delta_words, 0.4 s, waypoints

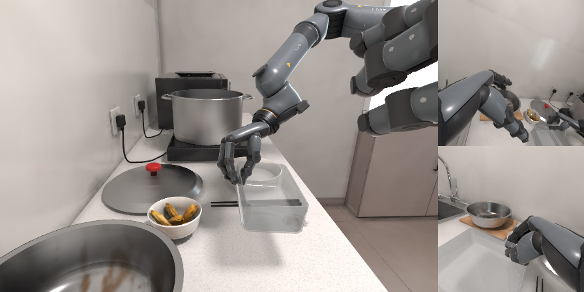R 44 239 484, -8 86 -51, -97 -19 -17, 0, tips 17 40 122, 24 55 124, 6 53 124, -13 50 120. L 141 10 153, -25 53 81, 97 18 18, 96, tips 17 13 122, 29 -106 124, 6 -107 125, -18 -107 121. Camera 371, 0 33 94, 100 -1 0

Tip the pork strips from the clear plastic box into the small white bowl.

R right 30 down 65 near 15 tipnear 4 ccw 2 tipright 7t503524489i499485493m500492496r500497498 L right 0
